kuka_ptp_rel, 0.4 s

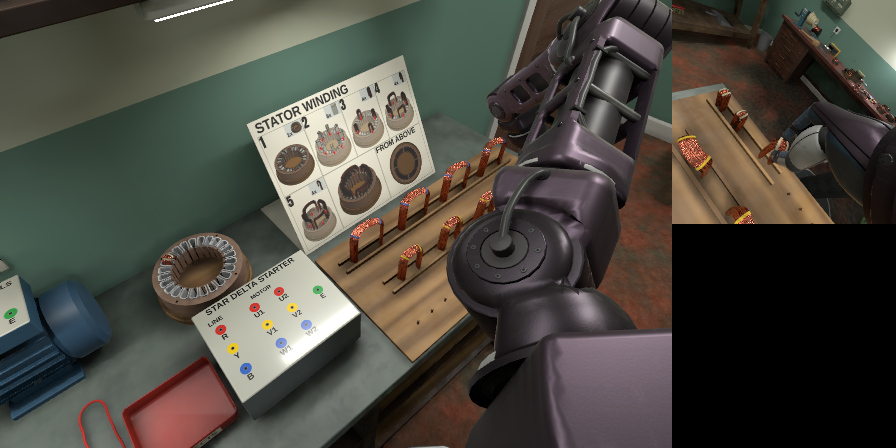R joints 59 130 -130 76 107 -67 152, -199 -578 133, -6 -9 -99, -83 56 0, 0, tips 13 29 104, 14 46 105, 5 37 58, -9 35 51, -18 34 47. Torso joints 702. Base. Camera 210 4 674, 1 -67 -74, -100 3 -4

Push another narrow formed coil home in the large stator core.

PTP_REL {A1 -8.48, A2 3.81, A3 9.16, A4 11.71, A5 -6.42, A6 3.17, A7 -3.18}
